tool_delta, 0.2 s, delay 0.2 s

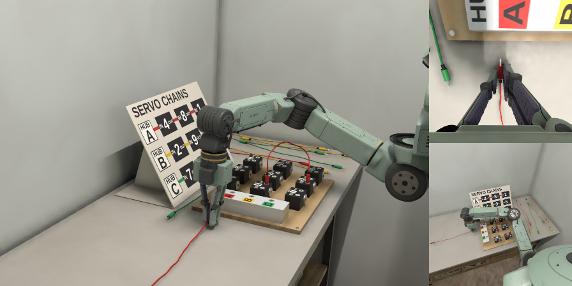R 10 577 1207, -2 100 -3, 91 0 -41, 10. Base. Camera 604, 1 30 95, 100 -3 0

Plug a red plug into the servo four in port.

R514460492500485501498 B500500500
